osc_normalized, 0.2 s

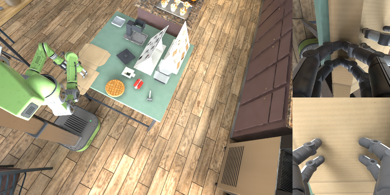R 427 26 777, 1 0 -100, -1 100 0, 63, tips 19 -41 147, 18 38 146, -18 41 146, -18 -41 147. L 411 143 789, 1 -52 -85, 1 -85 52, 0, tips 18 5 145, 18 -4 146, -18 -5 147, -18 4 146. Base. Camera -22 -723 2064, 38 7 -92, 43 -89 11

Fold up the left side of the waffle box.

[-0.003, 0.000, 0.002, 0.000, 0.000, 0.000, -0.13, 0.000, 0.000, 0.000, 0.000, 0.007, 0.000, 0.000, 0.000, 0.000, 0.000, 0.000, 0.000, 0.005, -0.028, -0.014, -0.005, 0.004, -0.006, 0.99, 0.000, 0.000, 0.000, 0.000, 0.000, 0.000, 0.000, 0.000, 0.000, 0.000, 0.000, 0.000, 0.000, 0.000, 0.000]
